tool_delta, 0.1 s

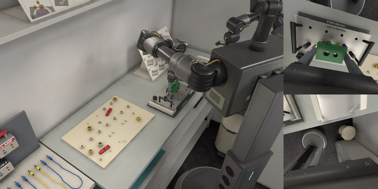R 563 843 1348, 0 100 0, 57 0 82, 44. L 211 927 1230, 0 100 0, -57 0 -82, 90. Base. Camera 1043, 0 63 78, 100 0 0

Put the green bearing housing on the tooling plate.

R500499500 L500501501500500500490 B500500500
